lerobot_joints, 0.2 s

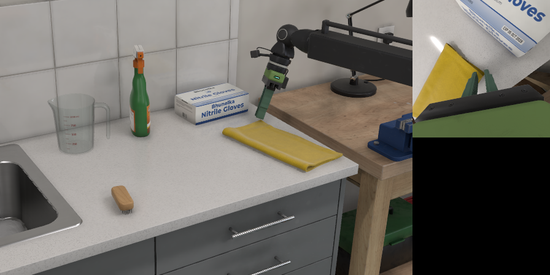R joints 30 330 22 -86 -44, 851 -350 942, 25 28 -93, 27 -94 -21, 19. Torso joints 680. Camera 572 1633 1777, 20 -89 -42, -97 -23 2
{"j1.pos": 29.8, "j2.pos": 329.7, "j3.pos": 21.5, "j4.pos": -85.6, "j5.pos": -44.4, "grip.pos": 18, "t1.pos": 679.5}

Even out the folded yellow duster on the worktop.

{"j1.pos": 30.9, "j2.pos": 327.1, "j3.pos": 23.4, "j4.pos": -83.5, "j5.pos": -46.0, "grip.pos": 18, "t1.pos": 679.5}
